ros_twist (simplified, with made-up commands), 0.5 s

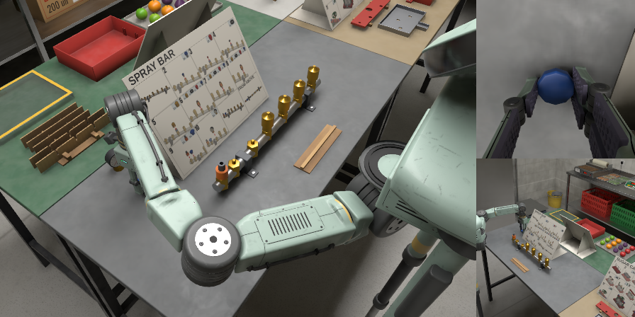R 750 165 28, 0 0 -100, 13 -99 0, 37. Base. Camera 191 548 830, 38 -55 -75, -82 -58 0

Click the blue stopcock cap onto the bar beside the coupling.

twist: {linear: {x: -0.069, y: -0.035, z: 0.119}, angular: {x: 0.00, y: 0.00, z: 0.32}}
gripper: {position: 0.029}
cmd_vel: {linear: {x: 0.000, y: 0.000}, angular: {z: 0.000}}
